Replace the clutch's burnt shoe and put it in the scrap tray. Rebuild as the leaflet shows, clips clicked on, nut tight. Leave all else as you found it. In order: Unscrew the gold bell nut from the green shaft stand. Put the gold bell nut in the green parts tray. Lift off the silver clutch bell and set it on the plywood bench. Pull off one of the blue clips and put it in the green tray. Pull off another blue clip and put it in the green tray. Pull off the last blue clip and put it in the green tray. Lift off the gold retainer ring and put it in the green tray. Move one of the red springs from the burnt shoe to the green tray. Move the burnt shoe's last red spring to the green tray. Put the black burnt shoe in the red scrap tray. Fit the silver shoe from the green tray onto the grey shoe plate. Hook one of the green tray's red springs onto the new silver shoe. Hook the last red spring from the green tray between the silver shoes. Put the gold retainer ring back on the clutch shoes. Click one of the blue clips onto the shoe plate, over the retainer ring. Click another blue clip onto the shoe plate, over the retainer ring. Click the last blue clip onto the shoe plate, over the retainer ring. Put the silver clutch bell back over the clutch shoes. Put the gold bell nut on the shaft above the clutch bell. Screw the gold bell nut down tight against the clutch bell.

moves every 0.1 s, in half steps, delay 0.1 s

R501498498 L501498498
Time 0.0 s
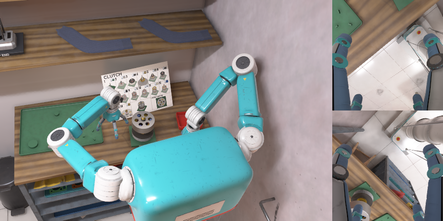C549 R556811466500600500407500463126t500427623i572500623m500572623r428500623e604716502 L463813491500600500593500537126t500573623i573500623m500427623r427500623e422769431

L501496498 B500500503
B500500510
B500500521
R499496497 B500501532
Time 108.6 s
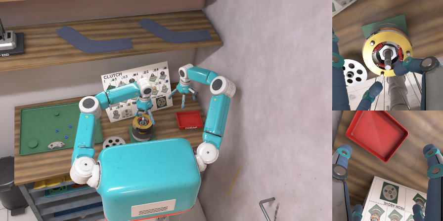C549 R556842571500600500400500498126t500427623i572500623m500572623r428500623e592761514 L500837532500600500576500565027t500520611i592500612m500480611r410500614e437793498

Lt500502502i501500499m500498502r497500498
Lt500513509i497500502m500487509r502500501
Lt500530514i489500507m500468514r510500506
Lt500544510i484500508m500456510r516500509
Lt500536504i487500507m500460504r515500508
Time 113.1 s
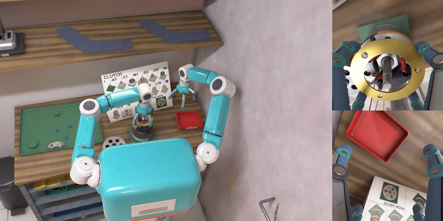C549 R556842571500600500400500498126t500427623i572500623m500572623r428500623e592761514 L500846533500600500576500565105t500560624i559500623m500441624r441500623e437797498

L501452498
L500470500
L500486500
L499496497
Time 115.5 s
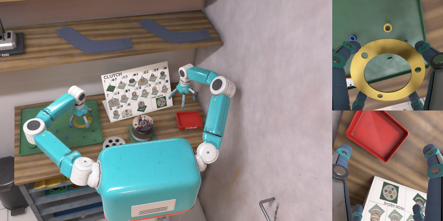C549 R556842571500600500400500498126t500427623i572500623m500572623r428500623e592761514 L410859532500600500576500565105t500560624i559500623m500441624r441500623e379804468

L401534498i496501500
L408530498i496501500
L430524498i496501500
L452516497
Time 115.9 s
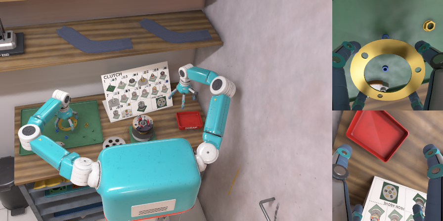C549 R556842571500600500400500498126t500427623i572500623m500572623r428500623e592761514 L390867532500600500576500565105t500560624i559500623m500441624r441500623e374807462

L475506498i496501501
Li496501501
Li496501501r504501501
Li496501500r504501500
L501500498i496501500r504501500
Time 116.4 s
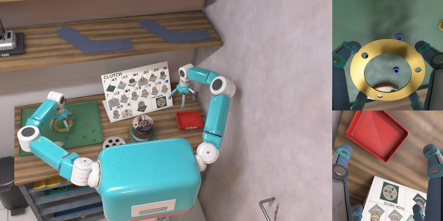C549 R556842571500600500400500498126t500427623i572500623m500572623r428500623e592761514 L385869532500600500576500565105t500560624i559500623m500441624r441500623e374808461

L501516498i496501500r504501500
L501534498i496501501r504501501
L501542498i496501501r504501501
L501544498i496501501r504501501
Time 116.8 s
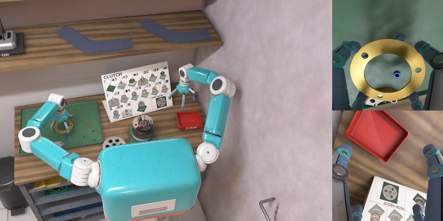C549 R556842571500600500400500498126t500427623i572500623m500572623r428500623e592761514 L385874532500600500576500565105t500560624i559500623m500441624r441500623e374810461

L501540498i496501501r504501501
L501534498i496501500r504501500
L501522498i496501500r505501500
L501512498i496501500r504501500
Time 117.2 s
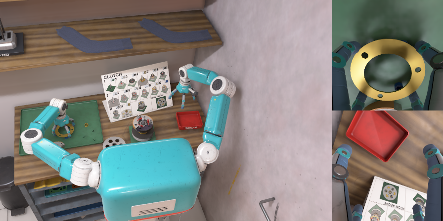C549 R556842571500600500400500498126t500427623i572500623m500572623r428500623e592761514 L385883532500600500576500565105t500560624i559500623m500441624r441500623e375814462

L501506498i497501501r504501501
L501506498i496501501r504501501
Li496501501r504501501
Li496501500r504501500
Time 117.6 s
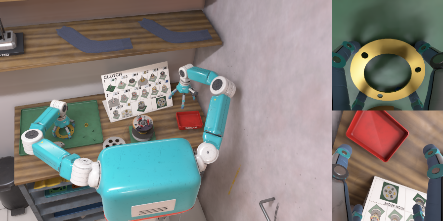C549 R556842571500600500400500498126t500427623i572500623m500572623r428500623e592761514 L385885532500600500576500565105t500560624i559500623m500441624r441500623e375816462

Li496501500r504501500
Li496501500r504501500
L499500497i497501501m500502500r503501501
Li499500500m500501500r501500500
L499498497t500501500i501500500m500499500r499500500
Lt500502500i502500500m500498500r498500500
Lt500504500i504500500m500496500r497500500
Lt500505500i505500500m500495500r496500500
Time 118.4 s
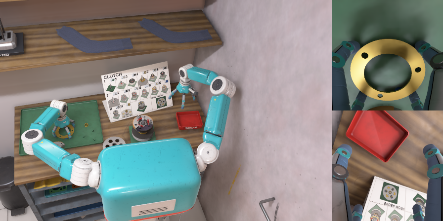C549 R556843571500600500400500498126t500427623i572500623m500572623r428500623e592761514 L385885532500600500576500565107t500561624i561500623m500440623r439500623e375816462

Lt500507499i506500500m500492500r495500500
Lt500506499i504500500m500493500
Lt500505499
Lt500503499i501500500m500499500
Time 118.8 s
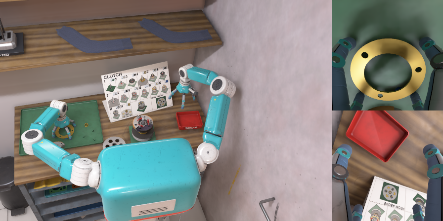C549 R556842571500600500400500498126t500427623i572500623m500572623r428500623e592761514 L385885532500600500576500565122t500567623i566500623m500432623r434500623e375816462

Lm500501500
Lt500499500
L501494498t500498500
L501490498
L500486500
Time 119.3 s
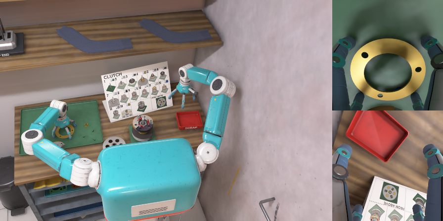C549 R556842571500600500400500498126t500427623i572500623m500572623r428500623e592761514 L385885532500600500576500565122t500568623i567500623m500433623r433500623e375816462

L500480500
L501474498
L501474498
L499478497
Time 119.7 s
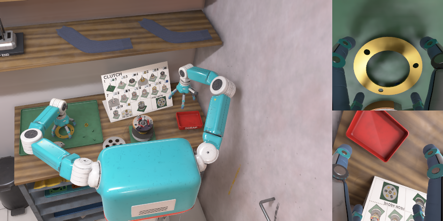C549 R556842571500600500400500498126t500427623i572500623m500572623r428500623e592761514 L385882532500600500576500565121t500567623i567500623m500433623r433500623e375814461

L499486497
hold
hold
hold
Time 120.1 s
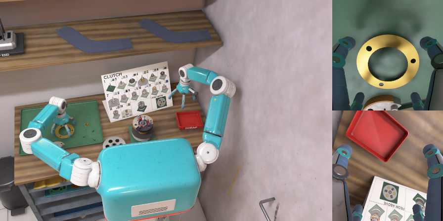C549 R556842571500600500400500498126t500427623i572500623m500572623r428500623e592761514 L385879532500600500576500565121t500567623i567500623m500433623r433500623e374813461

Li501500500r498500500
Lt500501501i509500497m500499500r490500498
Lt500504501i518500493m500497500r484500494
Lt500505500i521500491m500495500r478500489
Li520500489r483500491
Li513500491r487500492
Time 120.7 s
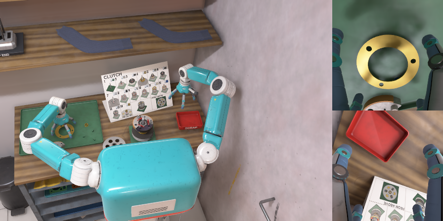C549 R556842571500600500400500498126t500427623i572500623m500572623r428500623e592761514 L385879532500600500576500565126t500571623i586500616m500429623r415500616e374813461

Li508500494r494500496
Lr495500496
hold
L506484499t500491500m500508500
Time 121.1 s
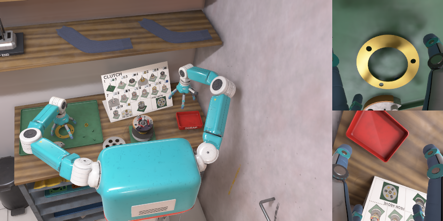C549 R556842571500600500400500498126t500427623i572500623m500572623r428500623e592761514 L385879532500600500576500565126t500572623i596500609m500427623r406500610e374813461

L513464499t500487500m500512500
L532448499500496500500t500488500m500511500
L558442499500488500500t500491500m500510499
L579446499500480500500t500494500m500511500
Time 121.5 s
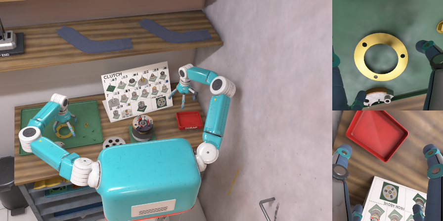C549 R556842571500600500400500498126t500427623i572500623m500572623r428500623e592761514 L390871532500600500574500567107t500560623i596500609m500439624r404500609e374810461

L595452500500476500500t500495500m500511500
L602456501500474500500t500495500m500512500
L603456500498474499500t500494500m500511499
L603456500498474499500t500493500m500511495
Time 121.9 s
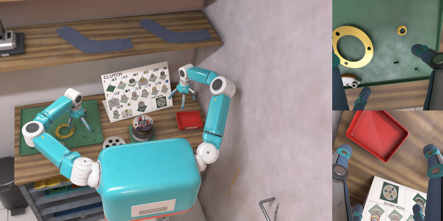C549 R556842571500600500400500498126t500427623i572500623m500572623r428500623e592761514 L410862532500600500561500579087t500553623i596500609m500452623r404500609e377806466

L601456499500474500500t500492500m500512492e537480543
L601456499500474500500t500492499m500512489
L601456499500474500500t500493497m500505495
L600458500500474500500t500492494m500504495
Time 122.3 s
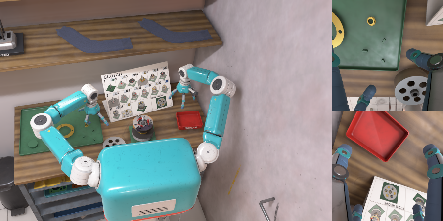C549 R556842571500600500400500498126t500427623i572500623m500572623r428500623e592760514 L433853532500600500544500590063t500544623i596500609m500467614r404500609e385803475

L602458501500474500500t500490491
L603456500500474500500t500490493m500502499
L601456499501476498500t500496500i499500501m500503499r502500502
L600462500501474498500t500501500i500500499m500500499r499500500
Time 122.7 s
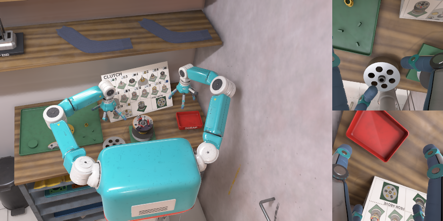C549 R556842571500600500400500498126t500427623i572500623m500572623r428500623e592760514 L455844533500600500526500597049t500532614i596500609m500469612r404500609e398799486

L604472501500474500500t500500497m500499499
L608482498500474500500t500498497i500500499m500501499
L608490498500474500500t500500501i500500499r501500501
L607494500500476500500t500499500i503500497m500499501r499500499
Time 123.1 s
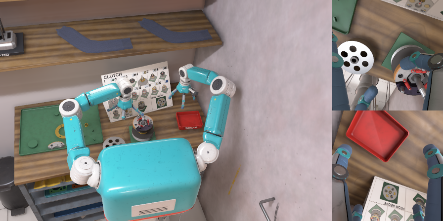C549 R556842571500600500400500498126t500427623i572500623m500572623r428500623e592760514 L478839533500600500507500600048t500531613i593500611m500470611r405500610e415795494

L609496501502476501500t500499498i502500498
L600506500503478499500i502500498
L589522498501482498500r498500498
L565534499500488500500i502500498
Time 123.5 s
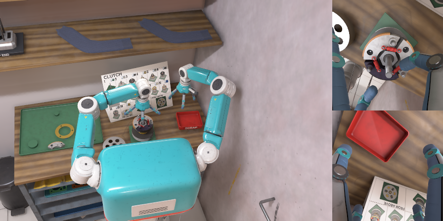C549 R556842571500600500400500498126t500427623i572500623m500572623r428500623e592760514 L500840533500600500490500599048t500531612i591500613m500469612r405500610e435794498

L536538499
L513530499
L502514497
hold
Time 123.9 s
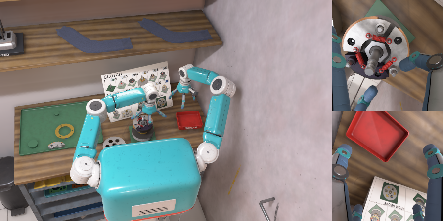C549 R556842571500600500400500498126t500427623i572500623m500572623r428500623e592760514 L507848533500600500486500599048t500530611i590500614m500469612r405500610e444797498

hold
hold
L498512499501502498500
L501528498
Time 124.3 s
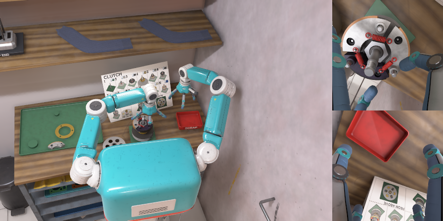C549 R556842571500600500400500498126t500427623i572500623m500572623r428500623e592760514 L507848533500600500486500599048t500530611i590500614m500469612r405500610e444798498

L501530498
L501524498
L499518497
L500510496
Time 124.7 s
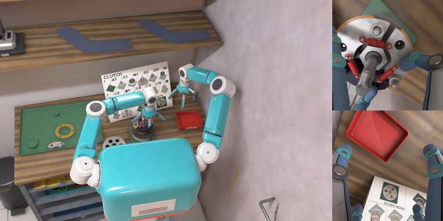C549 R556842571500600500400500498126t500427623i572500623m500572623r428500623e592760514 L507855533501600500487500599048t500530611i590500614m500469612r405500610e444801498

L501504498
L501500498
hold
hold
Lt500497500i506500495m500504500r499500499
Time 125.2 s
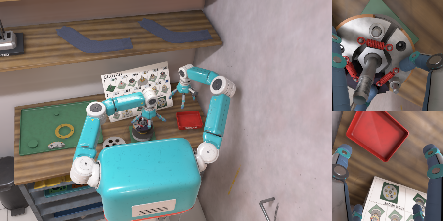C549 R556842571500600500400500498126t500427623i572500623m500572623r428500623e592760514 L507856533501600500487500599048t500530611i590500614m500469612r405500610e443802498

L501494498t500496500m500505500
hold
Lm500506500r498500498
Lt500493500m500506500
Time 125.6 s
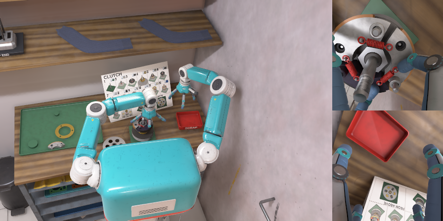C549 R556842571500600500400500498126t500427623i572500623m500572623r428500623e592760514 L507856533501600500487500599040t500527611i595500610m500473612r406500610e444802498

Lt500494500i501500499m500506500
Lt500499499m500502499
L499498497t500499498i499500501m500505497r500500499
L499496497i497500502r501500501
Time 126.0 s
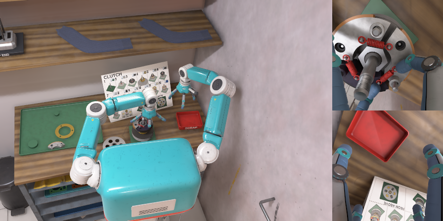C549 R556842571500600500400500498126t500427623i572500623m500572623r428500623e592760514 L507855533501600500487500599036t500525612i595500609m500475612r406500611e444802498

L498492499t500497498i497500503r502500501
L501488498i497500502r501500501
L501484498i496500503
L501478498r503500502
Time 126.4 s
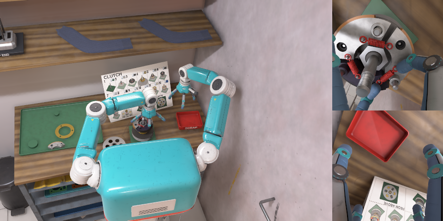C549 R556842571500600500400500498126t500427623i572500623m500572623r428500623e592760514 L507854533501600500487500599036t500526611i592500612m500476611r408500612e443801498

L498476499i496500503r501500501
L498474499
L501474498i497500502r501500501
L501482498r501500500
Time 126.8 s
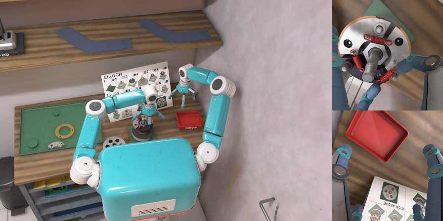C549 R556842571500600500400500498126t500427623i572500623m500572623r428500623e592760514 L507849533501600500487500599037t500526611i588500615m500476611r409500613e443799498

hold
hold
hold
L494474498
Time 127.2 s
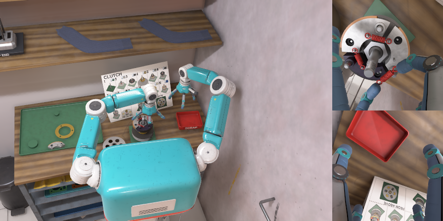C549 R556842571500600500400500498126t500427623i572500623m500572623r428500623e592760514 L507848533501600500487500599037t500526611i586500616m500476611r413500616e444798498

L482452498
L453450498500494500500
L423460501499486502500
L402476501500478500500
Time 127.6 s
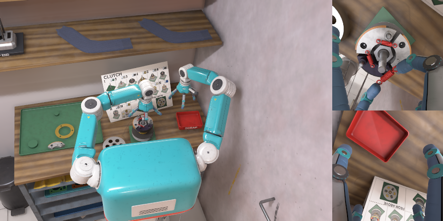C549 R556842571500600500400500498126t500427623i572500623m500572623r428500623e592760514 L500840533500600500484500599037t500526611i586500616m500476611r414500617e439794498

L393492500500474500500
L391500499499472502500
L391502499499472502500
L393514500500472500500
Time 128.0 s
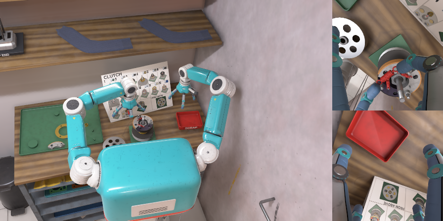C549 R556842571500600500400500498126t500427623i572500623m500572623r428500623e592760514 L477838534500600500465500594037t500526611i586500616m500476611r414500617e419793495

L396528499498472499500
L401542498497472501500
L405550500499472502500
L407554500502472501500
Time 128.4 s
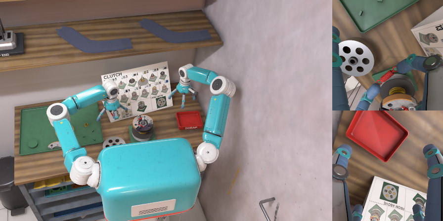C549 R556842571500600500400500498126t500427623i572500623m500572623r428500623e592760514 L454846534500600500446501584037t500526611i586500616m500476611r414500617e402797488

L406554499500472500500
L406554499500472500500
L406556501500472500500
L409556501502472501500
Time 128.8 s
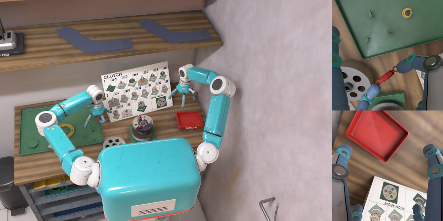C549 R556842571500600500400500498126t500427623i572500623m500572623r428500623e592760514 L434859534500600500429500570037t500526611i586500616m500476611r414500617e389803479

L412560500502474501500
L426568500500480500500
L444578497500486500500
L468572498
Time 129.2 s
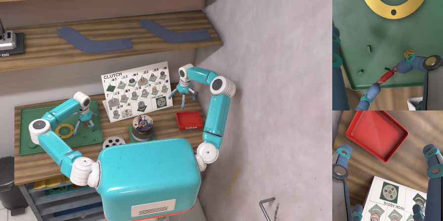C549 R556842571500600500400500498126t500427623i572500623m500572623r428500623e592760514 L416873535501600500418501557037t500526611i586500616m500476611r414500617e382809472

L487560499
L498540499
L501522498
L499514497
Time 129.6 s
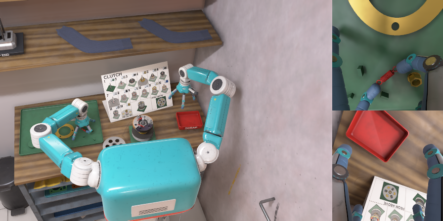C549 R556842571500600500400500498126t500427623i572500623m500572623r428500623e592760514 L413885535500600500417500556037t500526611i586500616m500476611r414500617e382816471

L499510497
L501504498
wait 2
Lt500498499m500502499r498500498
Lt500500501m500501500r499500500
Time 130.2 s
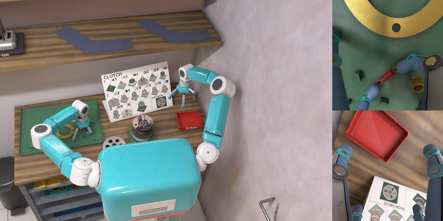C549 R556842571500600500400500498126t500427623i572500623m500572623r428500623e592760514 L413887535500600500417500556037t500526611i587500616m500476611r414500617e383817471

Lt500502500m500498500
Lt500503500m500497500
Lt500505500m500495500r501500501
Li502500498m500494500r499500500
Li505500497r496500497
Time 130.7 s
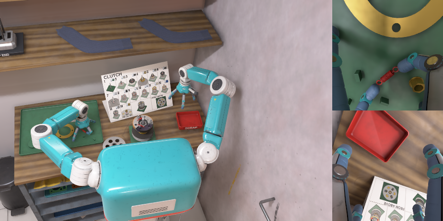C549 R556842571500600500400500498126t500427623i572500623m500572623r428500623e592761514 L413887535500600500417500556042t500529611i587500616m500473611r413500616e383817471

Li506500496r493500494
Li508500494m500499500r493500494
Lr493500494
L500494500i503500497r491500492
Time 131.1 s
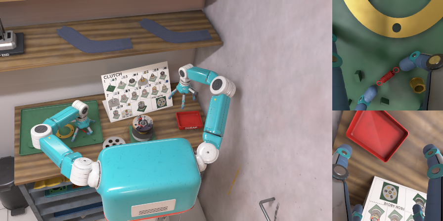C549 R556842571500600500400500498126t500427623i572500623m500572623r428500623e592761514 L413888535500600500417500556048t500531612i593500611m500469611r410500614e383817471

Lr493500494
L501492498r496500497
L501486498
L501476498
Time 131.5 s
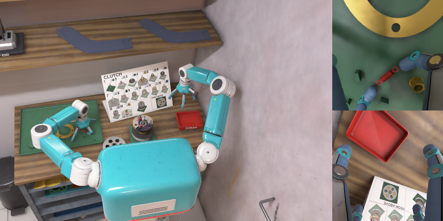C549 R556842571500600500400500498126t500427623i572500623m500572623r428500623e592760514 L413887535500600500417500556049t500531612i596500609m500469611r404500608e383817471

L501470498
L504458498500506500500
L513440499500518500500
L527430496500538500500
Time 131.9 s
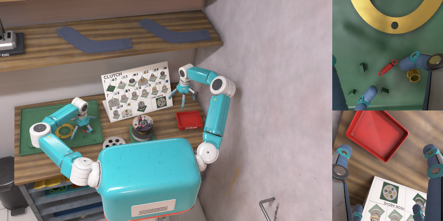C549 R556842571500600500400500498126t500427623i572500623m500572623r428500623e592760514 L413881535500600500418500557049t500531612i596500608m500469611r404500609e382814471

L542428494500560500500
L556436491500574500500
L568444491500578500500
L572452492500578500500
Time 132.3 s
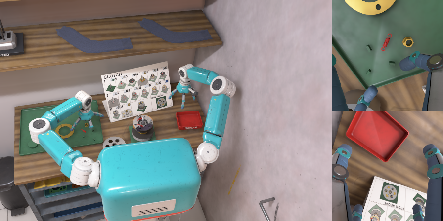C549 R556842571500600500400500498126t500427623i572500623m500572623r428500623e592760514 L422867534500600500448500585049t500531612i596500608m500469611r404500608e383807473

L575452491498580499500
L573452490500580500500
L573454490500578500500
L573454490500578500500
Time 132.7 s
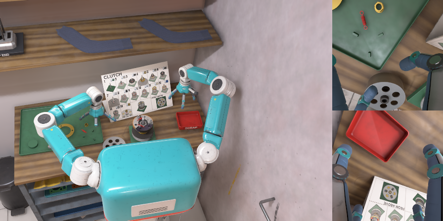C549 R556842571500600500400500498126t500427623i572500623m500572623r428500623e592760514 L438857532500600500505500600049t500531612i596500608m500469611r404500608e389803479

L573452490500578500500
L575452491500578500500
L575454491498580499500
L575458491500580500500
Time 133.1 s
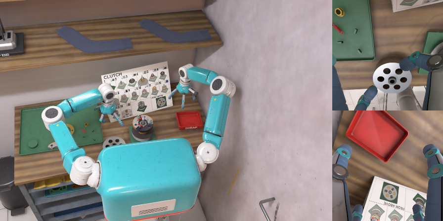C549 R556842571500600500400500498126t500427623i572500623m500572623r428500623e592760514 L454847530500600500559500580049t500531612i596500608m500469611r404500608e397799485

L576464489501578498500
L580472490501578498500
L583482489500578500500
L586492489500578500500
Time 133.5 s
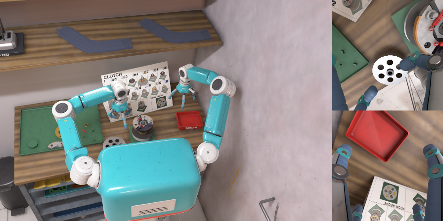C549 R556842571500600500400500498126t500427623i572500623m500572623r428500623e592760514 L470840529500600500594500533049t500531612i596500608m500469611r404500608e409795491

L585496490500578500500
L580506490500570500500
L574522488500554500500
L556534491501534498500
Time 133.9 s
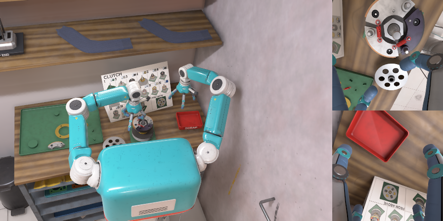C549 R556842571500600500400500498126t500427623i572500623m500572623r428500623e592760514 L489840527500600500597500477049t500531612i596500608m500469611r404500608e424795496

L532538495
L512530496
L504514498500500500500
hold
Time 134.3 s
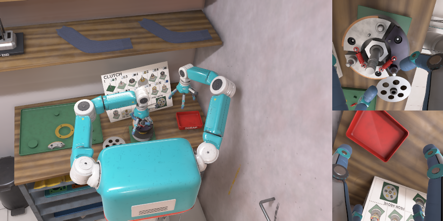C549 R556842571500600500400500498126t500427623i572500623m500572623r428500623e592760514 L497848526500600500593500462049t500531612i596500608m500469611r404500608e430799498

hold
hold
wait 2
L498496499
hold
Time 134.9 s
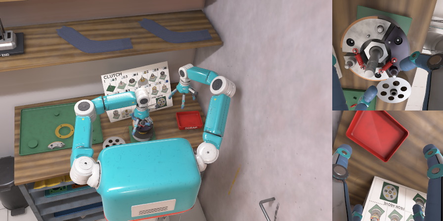C549 R556842571500600500400500498126t500427623i572500623m500572623r428500623e592760514 L497848526500600500592500462049t500531612i596500608m500469611r404500608e431799498

hold
hold
L500512496
L500528496
